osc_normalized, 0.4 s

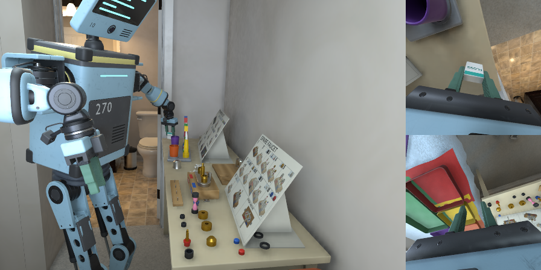R 345 -424 1046, 24 9 -97, -34 94 0, 33. L -40 840 873, 2 17 -98, -99 12 0, 39. Base. Camera 761 -937 1317, -29 93 -22, 95 31 4

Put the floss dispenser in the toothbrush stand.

[0.000, 0.000, 0.000, 0.000, 0.000, 0.000, 0.40, 0.181, -0.307, 0.428, 0.013, 0.006, -0.410, 1.00, 0.000, 0.000, 0.000]
